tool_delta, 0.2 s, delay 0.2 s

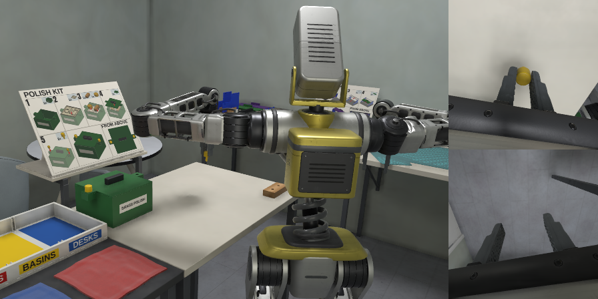R 547 447 1421, 0 100 0, -92 0 40, 60. L -46 442 1517, 0 100 0, 82 0 -57, 21. Base. Camera 610, 1 27 96, 100 -4 0

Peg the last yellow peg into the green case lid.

R500500500 L429458491500500500489 B500500500
